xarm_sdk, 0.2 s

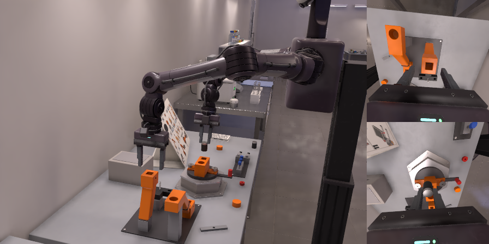R 461 81 1002, -2 26 -97, -100 -9 0, 26. L 528 490 1037, 1 0 -100, 100 9 1, 68. Base. Camera 43 1473 1525, 34 -90 -29, -93 -36 4
right.set_servo_cartesian([461.0, 81.0, 1001.5, -179.9, 15.1, -84.7])
right.set_gripper_position(197)
left.set_servo_cartesian([527.8, 490.4, 1037.4, 179.6, 0.1, 95.1])
left.set_gripper_position(524)
base.move(0.0, 0.0, 0.0)

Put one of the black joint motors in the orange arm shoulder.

right.set_servo_cartesian([451.5, 124.6, 998.8, -179.8, 15.2, -84.7])
right.set_gripper_position(2)
left.set_servo_cartesian([527.8, 490.3, 1037.5, 179.6, 0.1, 95.1])
base.move(-0.1, -0.1, 0.0)
